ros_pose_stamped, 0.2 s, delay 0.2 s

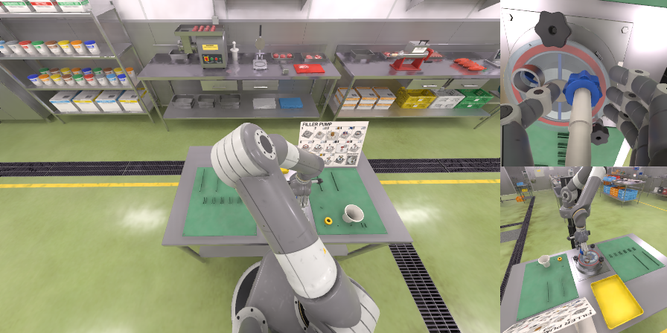R 462 147 132, 2 2 -100, -88 -47 -2, 63, tips 0 -45 176, 30 41 178, 0 42 178, -30 41 178. Base. Camera 8 187 911, 55 25 -80, 41 -91 0
pose: {position: {x: 0.4619, y: 0.1472, z: 0.1320}, orientation: {x: -0.856, y: 0.516, z: -0.004, w: 0.012}}
gripper: {position: 0.0630}
thumb: {thumb_x: 0.0000, thumb_y: -0.0446, thumb_z: 0.1756}
index: {index_x: 0.0303, index_y: 0.0411, index_z: 0.1777}
middle: {middle_x: 0.0000, middle_y: 0.0417, middle_z: 0.1782}
ring: {ring_x: -0.0303, ring_y: 0.0415, ring_z: 0.1776}
base: {forward: 0.0000, left: 0.0000, turn_left: 0.000}

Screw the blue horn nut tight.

pose: {position: {x: 0.4624, y: 0.1480, z: 0.1337}, orientation: {x: -0.992, y: 0.124, z: 0.000, w: 0.000}}
gripper: {position: 0.0627}
thumb: {thumb_x: 0.0000, thumb_y: -0.0441, thumb_z: 0.1756}
index: {index_x: 0.0303, index_y: 0.0413, index_z: 0.1775}
middle: {middle_x: 0.0000, middle_y: 0.0414, middle_z: 0.1782}
ring: {ring_x: -0.0303, ring_y: 0.0414, ring_z: 0.1777}
